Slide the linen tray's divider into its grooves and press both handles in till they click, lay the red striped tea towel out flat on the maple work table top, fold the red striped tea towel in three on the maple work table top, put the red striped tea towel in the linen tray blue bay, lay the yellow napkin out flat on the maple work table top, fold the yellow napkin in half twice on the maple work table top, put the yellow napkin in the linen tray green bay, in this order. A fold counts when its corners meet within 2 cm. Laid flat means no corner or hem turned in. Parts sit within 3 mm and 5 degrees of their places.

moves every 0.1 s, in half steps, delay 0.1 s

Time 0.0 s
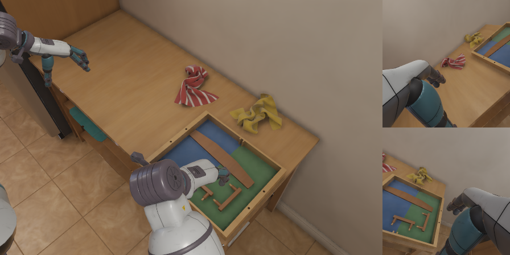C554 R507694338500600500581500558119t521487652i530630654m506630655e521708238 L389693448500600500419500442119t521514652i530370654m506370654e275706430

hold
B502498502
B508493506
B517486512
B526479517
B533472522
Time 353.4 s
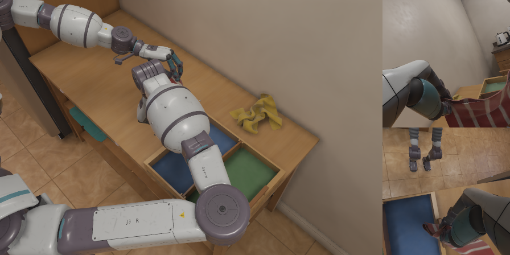C554 R479718413556582513417555509000t521546654i531564655m506564655e520663309 L486718470551582474417555510000t518454654i530436655m506438655e330655493

R504500468499520509500 L551500467499522509500t505479494i499514495m500507497
R507498469499520507500 L551500467500522506500t505481494i500513495
R506496472500522506500 L552496464500522506500t505479494i500514495
R505502470500522506500 L549504461500520506500t505481494i500513495
R509504468502522506500 L548504459502518506500t504483495i499511496m501506497
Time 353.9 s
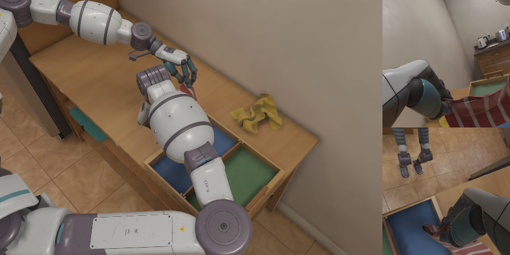C554 R480718406552585504417550523000t520546654i531564655m506564655e521665302 L497718462540585466417550525000t518454654i531437655m505438655e345653491

R512504471502522506500 L548506457503518503500t504481494i498511496
R513504473503522507500 L546504458503518503500t504483495i498509496
R514506475503522507500e497502456 L546506458502518506500
R516508474504522505500 L546502460502518506500m501505497
R516506474504522505500 L548502459502518506500
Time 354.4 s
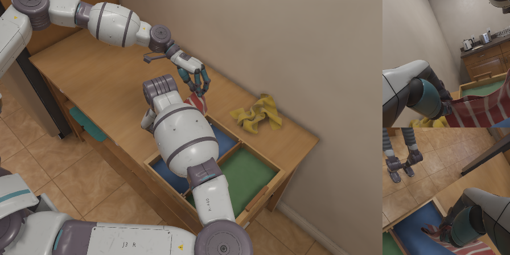C554 R483719398548588495421545541000t520546654i531564655m506564655e520666290 L510719450530587462420545540000t518455654i530437655m505438655e367652485

R513506473504522505500 L548504459503518503500
R515506473504522505500 L548504457503518503500
R515506473502522506500 L546504458504518505500t505481494i500511496m501506497
R515506473503520507500 L546502458502518506500t505478493i499513495m501507497
R515508473504520505500 L546502458502518506500t504481494i499511496m501506497
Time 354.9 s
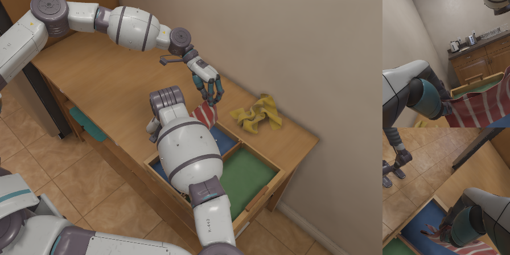C554 R486721391543590490428541556000t520546654i531564655m506564655e519668281 L520720441521589460426541553000t518455654i530438655m505438655e381653479

R514516475503516503500 L546506458501518504500t504482494i499510496
R512522482501512504500 L545510461503516503500t505479494i499512496
R510532487501508504500 L537524468503512503500t504482494i499510496
R509542490 L529534475501508502500t504483495i499509497m501505498
R507546491e497510486 L519546482501506502500e532528477
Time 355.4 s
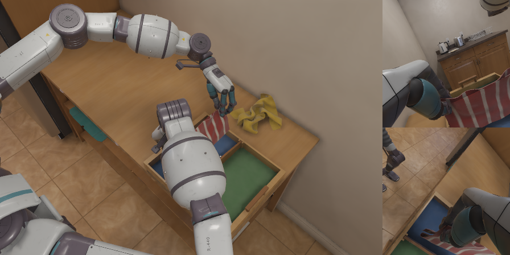C554 R489726386538592487433537564000t520546654i531564655m506564655e517671272 L530724431513591460432538563000t518454654i530436655m505438655e399658468

R506546493 L512556487500502500500
R506542493 L509558490
R506538493 L509552494
R504530494 L509538494
R505520496 L506526493
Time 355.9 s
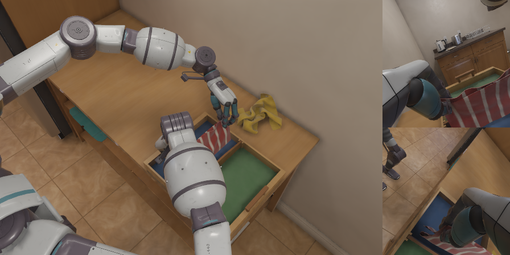C554 R490737384538591487433537564000t520546654i531564655m506564655e517674269 L533737429512591459433538564000t519454654i530436655m506438655e404666464

R503510497 L503512497
hold
hold
R498500501
hold
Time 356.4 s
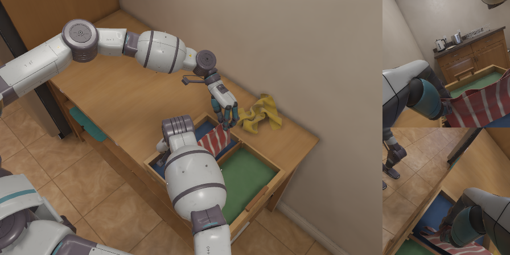C554 R491739384538591487433537564000t520546654i531564655m506564655e516676268 L533739428512591459433538564000t519454654i530436655m506438655e406669463

hold
hold
hold
R500500500
hold
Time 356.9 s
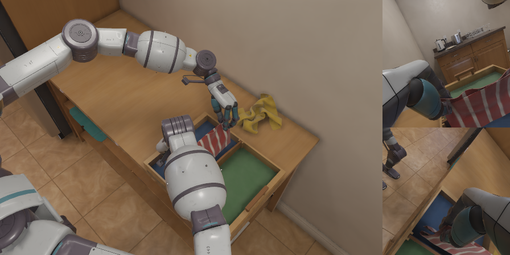C554 R491739384538591487433537564000t520546654i531564655m506564655e516676268 L533739428512591459433538564000t519454654i530436655m506438655e405669463

hold
hold
R504502499 L504504499
R506506500 L507508497
R510514498 L512514497
R513520499499500498500 L513518499
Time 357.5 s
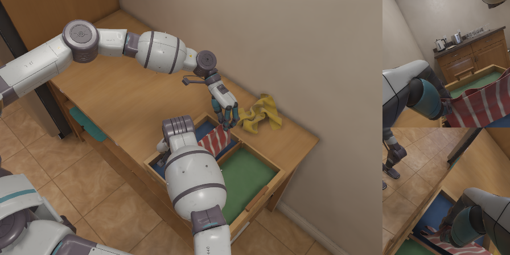C554 R491739384538591487433537564000t520546654i531564655m506564655e516676268 L534740428512591459433538564000t519454654i530436655m506438655e406669463

R508522503 L506522504
R499522509 L499524509
R491522514499500498500 L489524515499500498500
R485524517 L486524519
R481524518497500499500 L484522519497500497500
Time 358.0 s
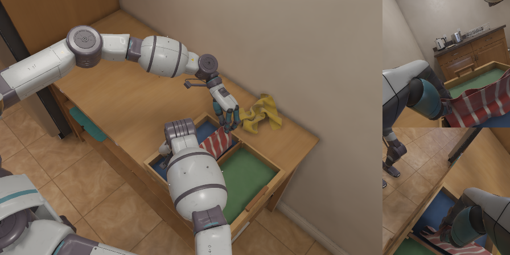C554 R493745385539591486433538564000t520546654i531564655m506564655e517678270 L535745429512590459433538564000t519454654i530436655m506438655e407674462

R483524517497500499500e507502529 L483522516
R483524517 L481524516
R483524517499500496500 L481522516499500498500
R481524516 L481524516
R481524516 L483524516497500499500
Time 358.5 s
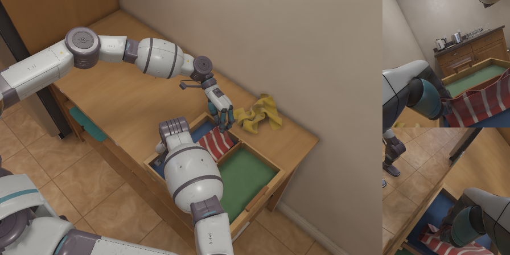C554 R488751389540590485434540563000t520546654i531564655m506564655e518679277 L531751433514590458434540563000t519454654i530436655m506438655e403678466

R483524517499500498500 L483526517497500499500
R483524517 L483526516
R483522517 L481524518499500498500
R481522518 L481522518
R481522518 L481522518e490508506
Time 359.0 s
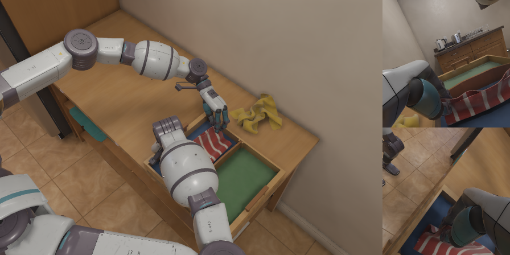C554 R484757394542589484435542563000t520546654i531564655m506564655e520682285 L526757438515589457434542563000t519454654i530436655m506438655e400683468

R483524516 L483522516
R483522516 L483522516
R484520513 L484522515
R487514512 L488516513
R490510508 L492510507
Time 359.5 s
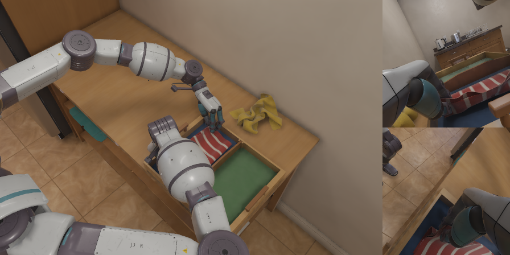C554 R480762398542589484435542563000t520546654i531564655m506564655e520685291 L522762442516589456434542563000t519454654i530436655m506438655e397685470

L494506502
hold
hold
hold
hold
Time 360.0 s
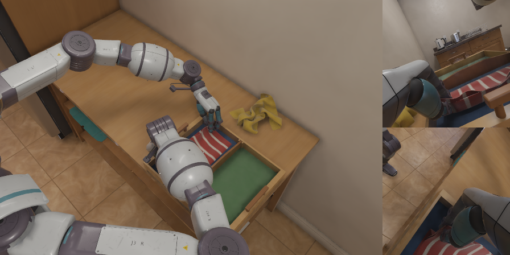C554 R478764399542589484435542563000t520546654i531564655m506564655e520686292 L520764443516589456434542563000t519454654i530436655m506438655e396686471

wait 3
R502496499 L504496499
R505492496 L505492496
R510484492 L510484492
R512478487 L511478489
R514474486e500480478 L514472486
R516474485501500502500 L516472485501500502500
